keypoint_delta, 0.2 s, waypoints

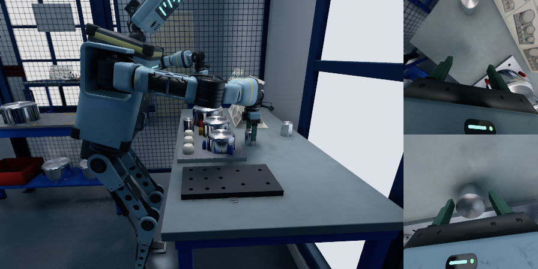R 228 359 967, 1 100 0, 5 0 -100, 80. L 5 215 1509, 13 99 11, 60 0 -80, 80. Base. Camera 406, 0 34 94, 100 1 0

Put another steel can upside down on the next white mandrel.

R500500500502499469499499531 L500500501500500500499500500 B500500500
